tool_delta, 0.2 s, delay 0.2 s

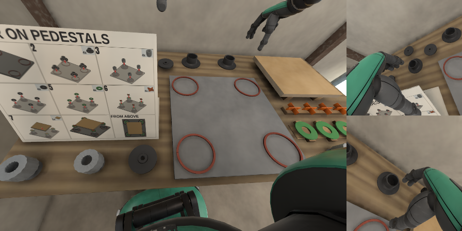R 356 204 520, 0 100 -1, -4 1 100, 84, tips 15 -3 124, 24 96 125, 6 97 126, -10 41 66, -21 39 60. L -29 52 294, 0 100 0, 26 0 -96, 96, tips 15 12 123, 21 -106 124, 4 -106 125, -13 -107 122, -28 -104 102. Base. Head -16 41. Camera 369, 6 84 55, 100 -8 0

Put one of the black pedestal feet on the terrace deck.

R501561538499501508499t500500500i500500500m500500500r500500500l500500499 L500500500500500500500
